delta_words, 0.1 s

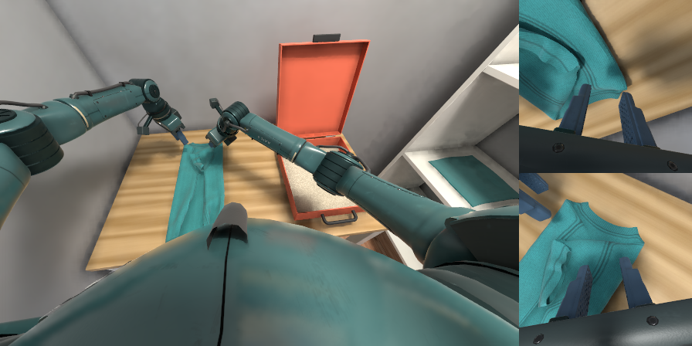R -166 452 493, -49 79 37, 61 0 79, 34. L -304 456 509, 10 98 14, -79 0 61, 34. Base. Camera 533, 0 80 60, 100 0 0

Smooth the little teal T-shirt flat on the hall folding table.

R right 0 tipaway 0 L right 0 B503499500
